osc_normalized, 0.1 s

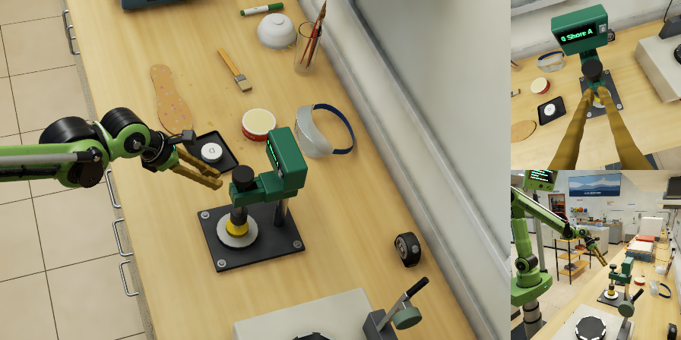R 681 107 250, 67 -6 -74, -9 -100 1, 8. Camera 394 -739 1500, 24 54 -80, 95 -31 8

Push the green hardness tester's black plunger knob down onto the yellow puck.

[0.058, -0.006, 0.059, 0.000, 0.000, 0.000, 1.00]
